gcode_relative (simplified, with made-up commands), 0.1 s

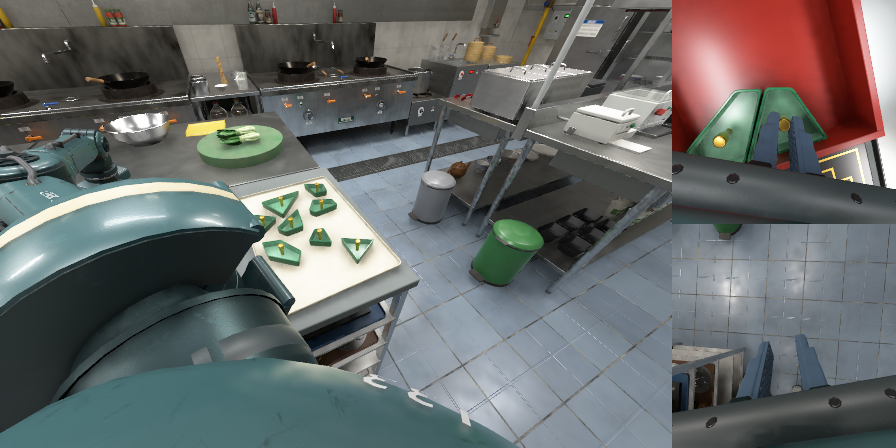R 477 -212 1018, 41 0 -91, 0 -100 0, 25. L -52 855 886, -17 19 -97, 72 69 1, 12. Base. Head 50 42. Camera 83 64 1307, 48 57 -67, 77 -64 0

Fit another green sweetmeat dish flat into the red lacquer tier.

T2 G91 G1 X0.0 Y-0.3 Z-2.1 A0.0 B0.0 C0.0 S0.0
